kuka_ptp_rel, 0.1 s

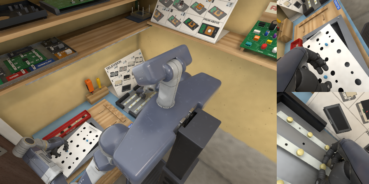R joints 88 49 -107 99 31 -50 23, 456 -317 832, -1 -4 -100, 100 4 -2, 4, tips 18 32 106, 19 59 108, 7 44 67, -10 41 59, -22 41 54. L joints 74 56 -62 80 82 -103 -77, 417 389 960, -5 10 -99, -23 97 11, 23, tips 15 -28 125, 24 -66 125, 6 -66 125, -10 -40 66, -21 -39 59. Torso joints 635. Base. Camera -152 334 1828, 49 -50 -72, -72 -70 -1

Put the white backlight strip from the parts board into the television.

R: PTP_REL {A1 0.08, A2 -0.15, A3 -0.16, A4 -0.19, A5 -0.15, A6 0.21, A7 -0.04}
R: GRIP(1.4)
L: GRIP(23.3)
